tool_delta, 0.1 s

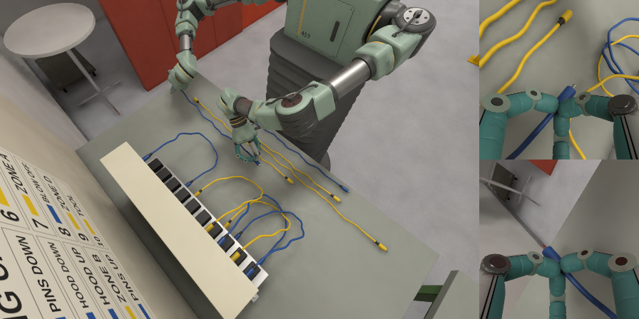R -328 780 828, -46 75 48, 52 67 -54, 4, tips 0 -7 129, 11 4 133, -10 3 133. L 32 779 419, 36 74 -57, 39 -67 -63, 3, tips 0 8 129, 11 -4 133, -10 -3 133. Base. Camera 839, -3 88 48, 100 3 0

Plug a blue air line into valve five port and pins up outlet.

R498501493500497498496t500501500i490497492m510496493 L500503501500499502497t500498499i489504492m512504492 B500500500
